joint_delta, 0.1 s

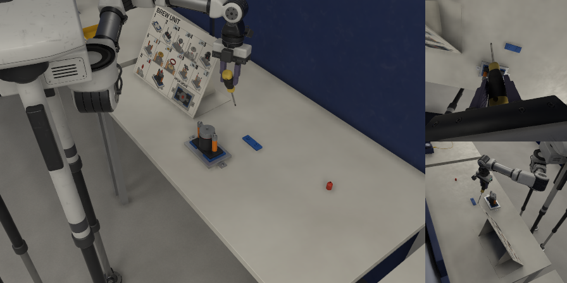R joints -74 110 86 112 64 87 -84, 654 97 245, -8 -8 -99, 71 -70 0, 33. Torso joints 672. Base. Camera 231 -965 988, 24 71 -66, 95 -33 0

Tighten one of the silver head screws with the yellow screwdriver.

R457469459517449525400467
